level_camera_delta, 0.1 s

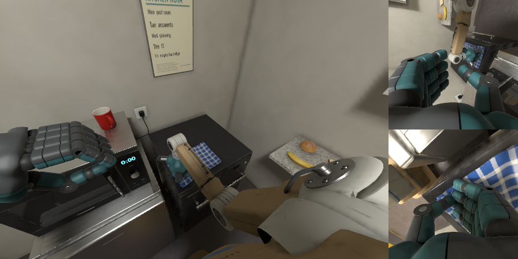R -78 703 432, 0 100 -2, 5 2 100, 0, tips 0 -9 176, 43 11 182, 14 11 182, -14 11 182, -43 11 182. L -236 265 206, 69 51 51, -38 86 -35, 26, tips 0 27 180, 43 -24 183, 14 -24 183, -14 -24 183, -43 -24 183. Head -31 39. Camera 735, 0 63 77, 100 0 0

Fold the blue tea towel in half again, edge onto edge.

R500499500500500500500t500511494i500495498m500495498r500495498l500495498 L500500500500500500501t500500500m500499500r500500500 E500500
